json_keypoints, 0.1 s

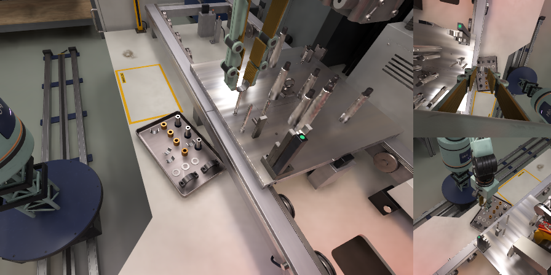R 707 -315 472, -1 1 -100, -100 -3 1, 35. Base. Camera 473 -614 727, 31 53 -79, 91 -39 9
{"arm": {"points": [708.4, -316.0, 591.8, 734.8, -314.3, 471.5, 679.5, -316.0, 472.1]}, "base": [0.0, 0.0, 0.000]}

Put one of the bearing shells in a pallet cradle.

{"arm": {"points": [736.1, -345.0, 600.8, 761.6, -345.5, 480.8, 710.7, -346.1, 480.8]}}
